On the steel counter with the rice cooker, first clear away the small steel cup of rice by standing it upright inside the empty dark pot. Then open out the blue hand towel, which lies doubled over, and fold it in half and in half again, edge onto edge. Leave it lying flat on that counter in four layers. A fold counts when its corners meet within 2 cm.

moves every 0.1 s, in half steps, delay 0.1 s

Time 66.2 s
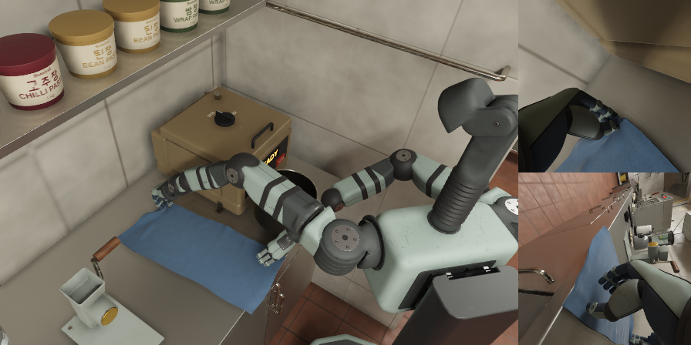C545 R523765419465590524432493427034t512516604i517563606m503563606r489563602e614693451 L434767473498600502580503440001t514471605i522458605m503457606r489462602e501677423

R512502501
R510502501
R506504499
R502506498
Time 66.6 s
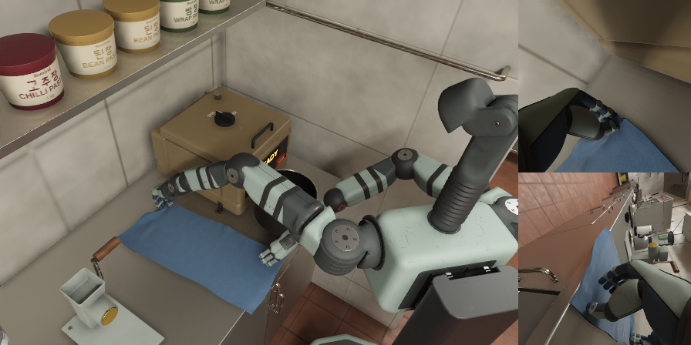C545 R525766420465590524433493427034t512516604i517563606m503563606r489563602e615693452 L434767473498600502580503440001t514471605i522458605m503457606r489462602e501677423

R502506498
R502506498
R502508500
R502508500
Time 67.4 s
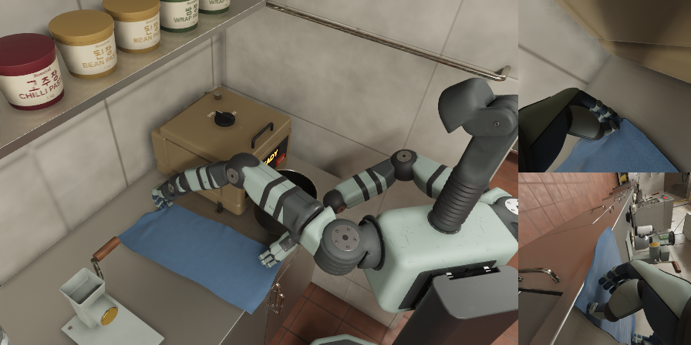C545 R524767420465590524433493426034t512516604i517563606m503563606r489563602e615694451 L434767473498600502580503440001t514471605i522458605m503457606r489462602e501677423

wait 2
R504500500t502499500
hold
R502502500
R502504500
Rt501501500i500498500m500498500r500498500
Rt501505500i500494500m500495500r500495500
Rm500494500r500495500
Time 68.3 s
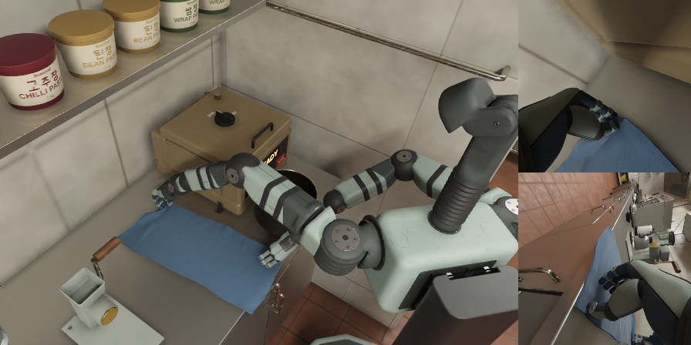C545 R524767420464590525433493426034t512516605i517563606m503563606r489563602e615694451 L434767473498600502580503440001t514471605i522458605m503457606r489462602e501677423

Rt501505500i500494500m500494500r500495500
R502504500t501505500i501493500m500494500r500495500
Rt501505500i501493500m500494500r500495500
Rt501505500i500493500m500494500r500495500
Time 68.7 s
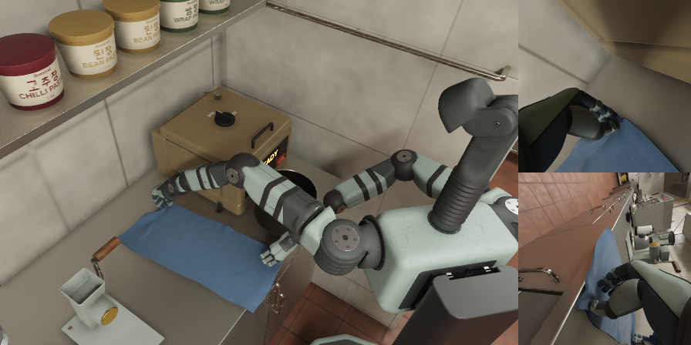C545 R524767420464590524432493427022t512521605i517556606m503556606r489557602e615694451 L434767473498600502580503440001t514471605i522458605m503457606r489462602e501677423

Rt501505500i500492500m500494500r500495500
Rt501505500i500492499m500494500r500495500
Rt501505500i500491499m500494500r500495500
Rt501505500i500492499m500494500r500495500
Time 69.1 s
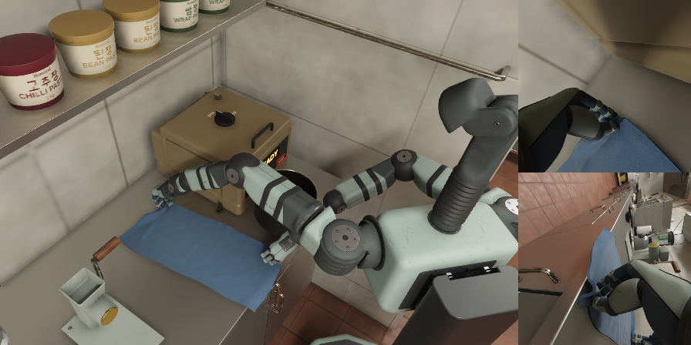C545 R524767420464590524433493427009t512526605i517549606m503548606r489551602e615694451 L434767473498600502580503440001t514471605i522458605m503457606r489462602e501677423

Rt500505500i500493499m500494500r500494500
Rt500506500i500493498m500494499r500494500
Rt500507499i500498499m500494499r500494500
Rt501507498i500495498m501497498r500494500
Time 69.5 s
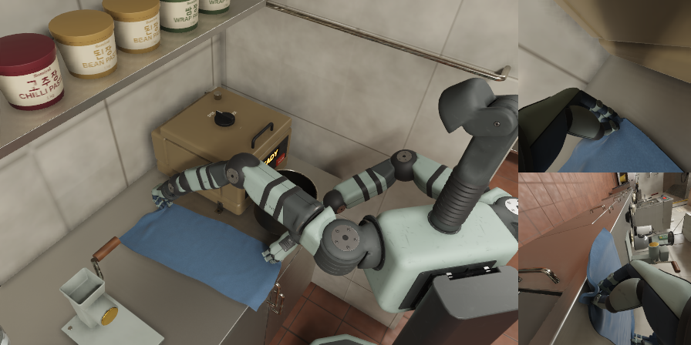C545 R524767420464590524433493427002t512528605i518544606m503542606r489544603e615694451 L434767473498600502580503440001t514471605i522458605m503457606r489462602e501677423

Rt502515495i499491496m501494497
Rt503521492i499488495m501493496
Rt503523492i499488495
Rm501492496
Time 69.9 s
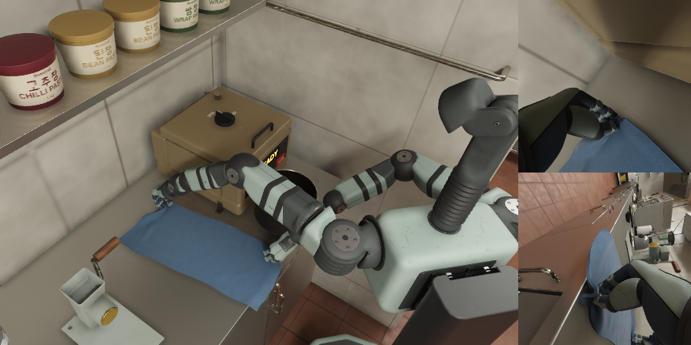C545 R524767420464590524433493427000t512529605i519540605m503541606r489538603e615694451 L434767473498600502580503440001t514471605i522458605m503457606r489462602e501677423

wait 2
R504506500
R502500498500502498500 L501492496
R500488496498502498500 L499478494
R499476492496502500500 L499466492502500502500
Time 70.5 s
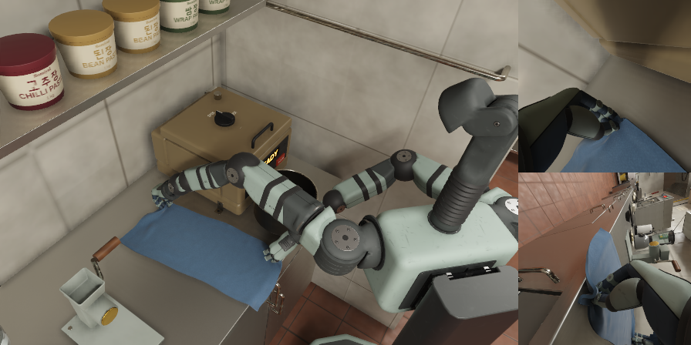C545 R524767420465591524432493427000t512529606i520540605m503541606r489538603e615694451 L434766472498600502580503440001t514471605i522458605m503457606r489462602e501676423

R497466490494504501500 L499462490
R497464492494506501500 L499462490500500502500
R497466492494504501500 L499462492500500502500
R499468494494504501500 L499464494
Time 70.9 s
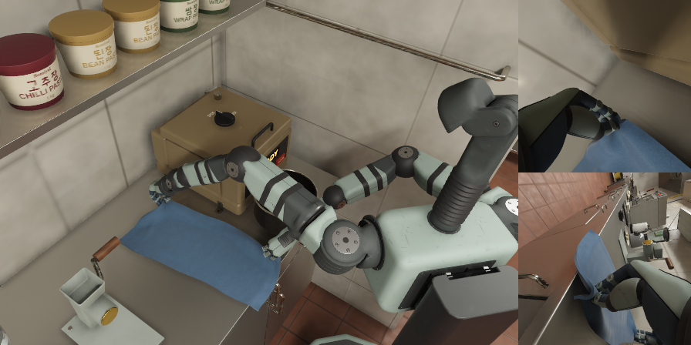C545 R523760418466591521429490430000t512529606i520540605m503541606r489538603e615690452 L433758471497600503580504440001t514471605i522458605m503457606r489462602e502668422

R497466494494504501500 L499464494502500502500
R500466496494506501500 L500464496
R500466496494506501500e504494503 L500462496500500502500
R500468496494506501500 L501462496500500502500
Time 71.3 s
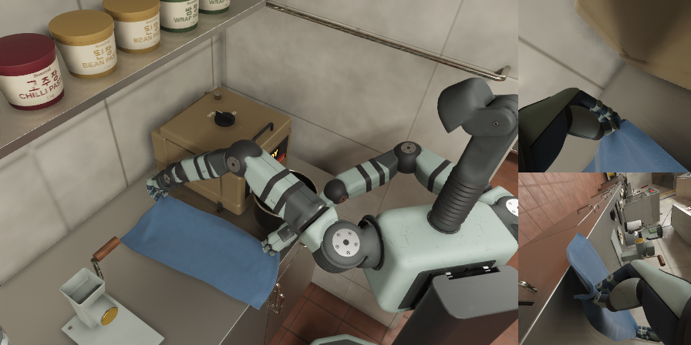C545 R522754417466592519427487433000t512529605i520540605m503541606r489538603e615687452 L432751470496600504580505440001t514471605i522458605m503457606r489462602e502664421

R500468496494506501500 L504462498502500504500
R500466500494506501500 L502464498
R502466500492506501500 L502464498
R502466500492506503500 L502462498502500502500
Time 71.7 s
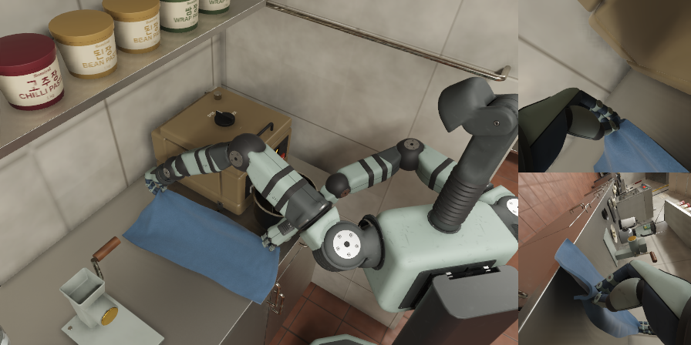C545 R522747417467593516424484437000t511529605i520540605m503541606r489538603e616685453 L432744470494600505580507440001t514471605i522458605m503457606r489462602e503658420

R502468502492506503500 L502462500502500504500
R502468502492506503500 L502464502
R502468502492506503500 L502464502500500502500
R500468504492508503500 L502464502502500502500
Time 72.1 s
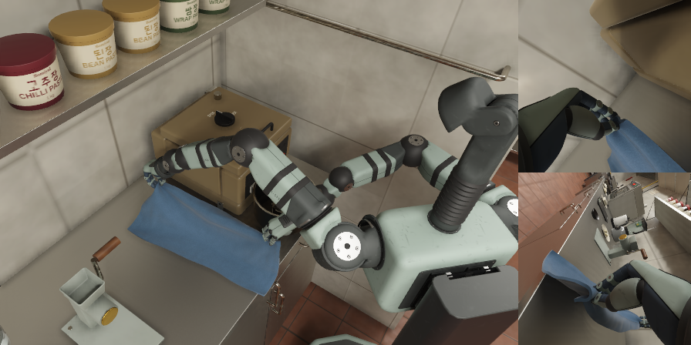C545 R522740417465593512422479441000t511529605i520540605m503541606r489538603e618683455 L432736470492600506580509440001t514471605i522458605m503457606r489462602e505653418

R500466504490508503500e509504507 L502462502502500504500
R502468502490508503500e509506507 L502462502
R502468504493506505500 L502464504
R502468504493506505500 L502462504502500502500
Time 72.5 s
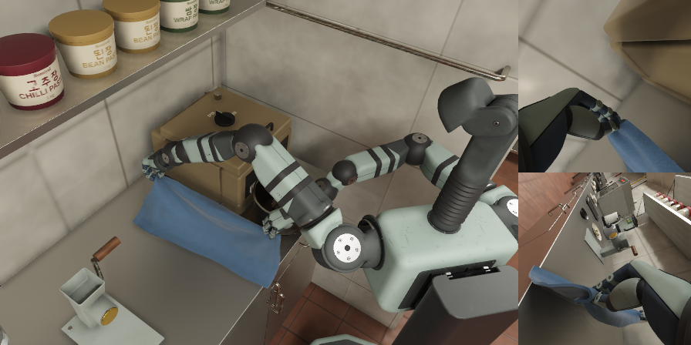C545 R521733418464593508419473448000t511529605i520540605m503541606r489538603e621683456 L431729471491599507580511441001t514471605i522458605m503457606r489462602e506649417

R502468504491506505500 L502464502
R502466504491506505500 L502464502
R503468506491506505500 L502462504500500502500
R503468506491506505500 L503462506
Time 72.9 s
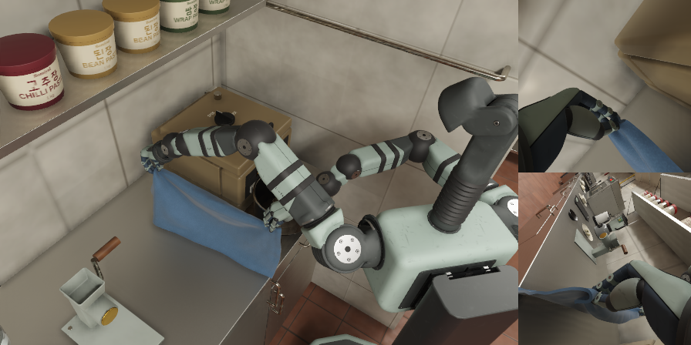C545 R521726420460592503418466454000t511529605i520540605m503541606r489538603e624681458 L431721472490599508580513441001t514471605i522458605m503457606r489462602e508645416

R505468505493506505500t504523492 L505464505502500502500
R505468505493504505500 L505464505
R505468505491504505500 L504464503
R505474505493504505500 L504470503
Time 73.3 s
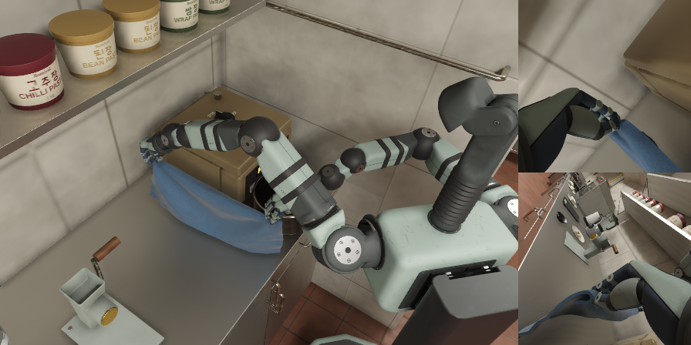C545 R521720421457590499418461458000t511530606i520540605m503542606r489538603e626680459 L432714474489599509580514441001t514471605i522458605m503457606r489462602e510643415

R504486501 L504484501
hold
hold
hold
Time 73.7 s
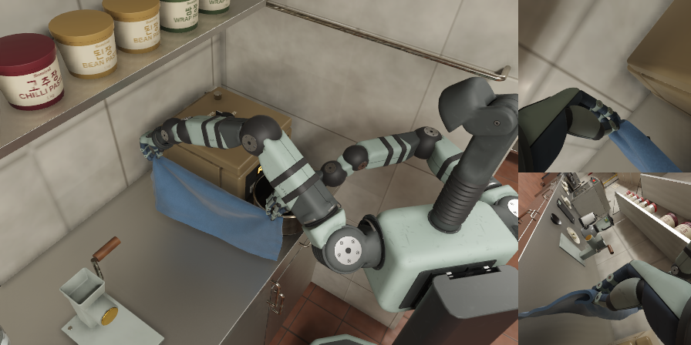C545 R521717422456590498418459461000t511530606i520540605m503542607r489538603e627680460 L432711474489599508580514441001t514471605i522458605m503457606r489462602e510641415

hold
L504496498
hold
hold
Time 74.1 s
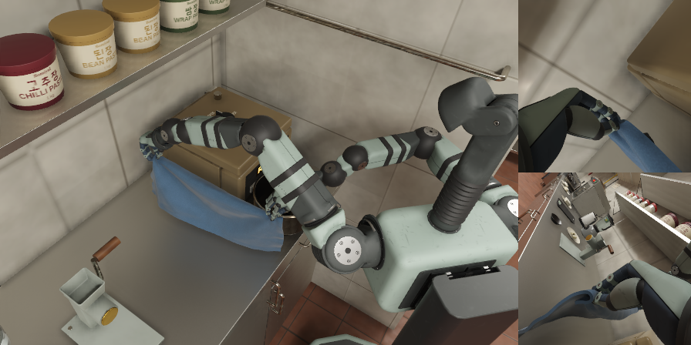C545 R521717422456590498418459461000t511530606i520540605m503542607r489538603e627680460 L432711474489599508580514441001t514471605i522458605m503457606r489462602e510641415

L504494498
hold
hold
hold
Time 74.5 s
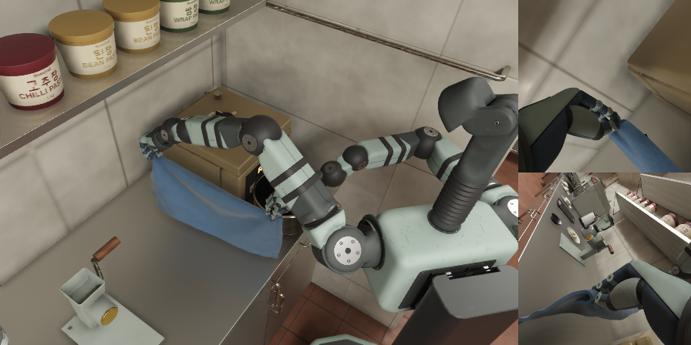C545 R521717422456590498418459461000t511530606i520540605m503542607r489538603e627680460 L432711474489599508580514441001t514471605i522458605m503457606r489462602e510641415

hold
hold
hold
hold
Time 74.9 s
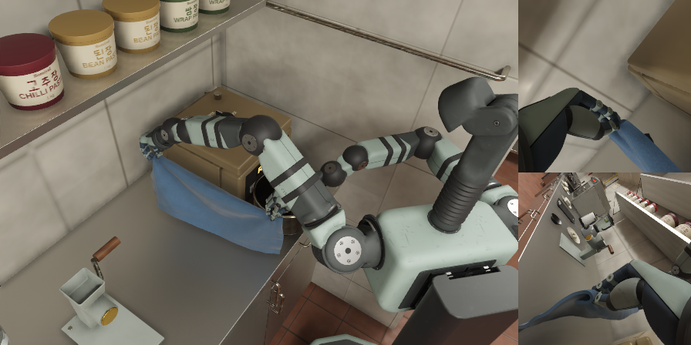C545 R521717422456590498418459461000t511530606i520540605m503542607r489538603e627680460 L432711474489599508580514441001t514471605i522458605m503457606r489462602e510641415

hold
hold
hold
hold
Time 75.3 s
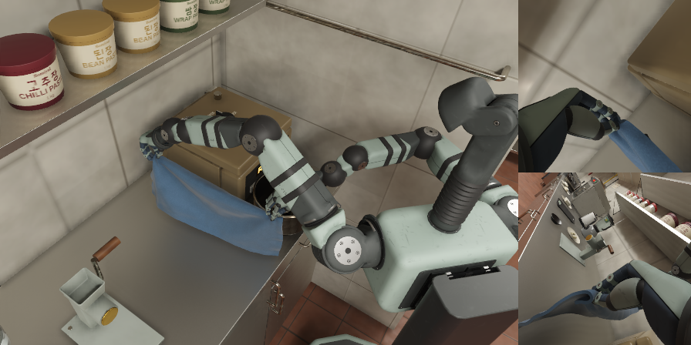C545 R521717422456590498418459461000t511530606i520540605m503542607r489538603e627680460 L432711474489599508580514441001t514471605i522458605m503457606r489462602e510641415

hold
hold
hold
hold
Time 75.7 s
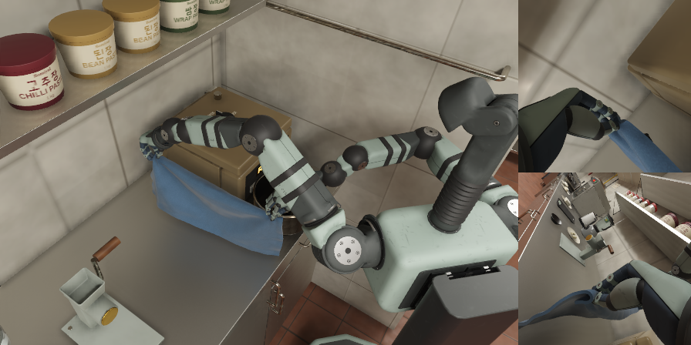C545 R521717422456590498418459461000t511530606i520540605m503542607r489538603e627680460 L432711474489599508580514441001t514471605i522458605m503457606r489462602e510641415

hold
hold
hold
hold
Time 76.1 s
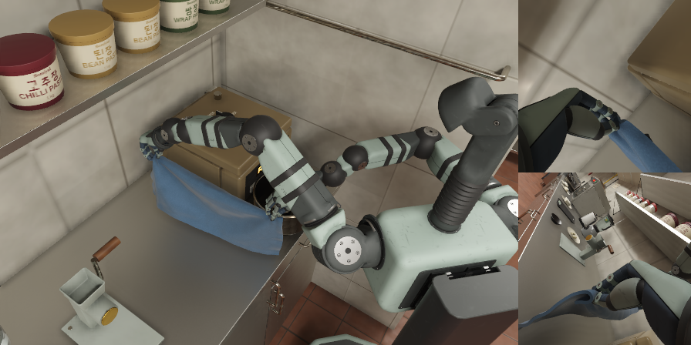C545 R521717422456590498418459461000t511530606i520540605m503542607r489538603e627680460 L432711474489599508580514441001t514471605i522458605m503457606r489462602e510641415

hold
hold
hold
hold
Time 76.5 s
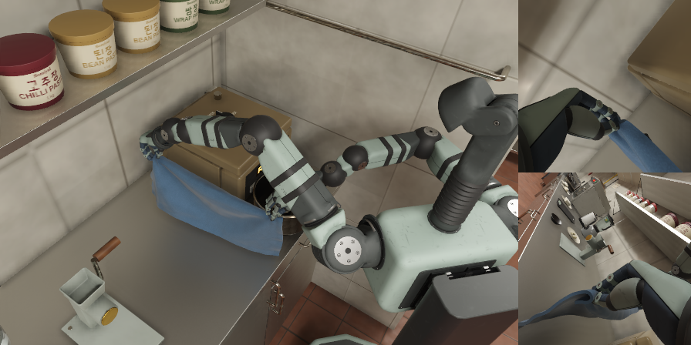C545 R521717422456590498418459461000t511530606i520540605m503542607r489538603e627680460 L432711474489599508580514441001t514471605i522458605m503457606r489462602e510641415

hold
hold
hold
hold
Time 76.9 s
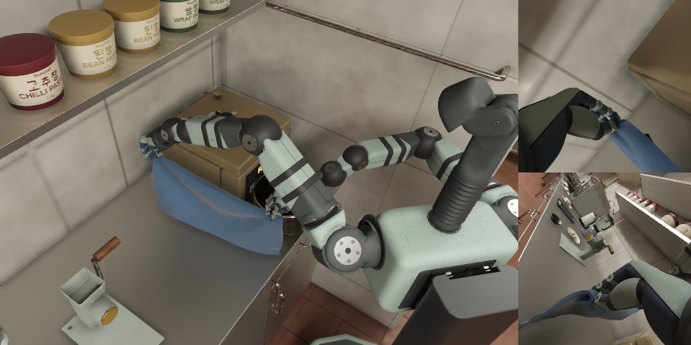C545 R521717422456590498418459461000t511530606i520540605m503542607r489538603e627680460 L432711474489599508580514441001t514471605i522458605m503457606r489462602e510641415

hold
hold
hold
hold
R504510501498502500500 L504512500
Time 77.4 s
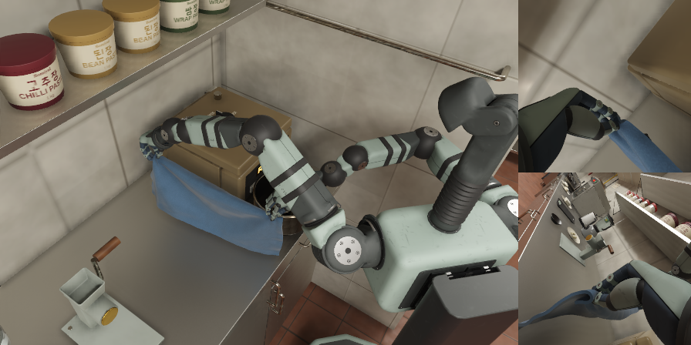C545 R521717422456590498418459461000t511530606i520540605m503542607r489538603e627680460 L432711474489599508580514441001t514471605i522458605m503457606r489462602e510641415

R504522501496502500500e502528502 L504528501e495516507
R504530501 L502536502e492528515
R502530502496502502500 L502534500
R502530500495502505500 L501530496
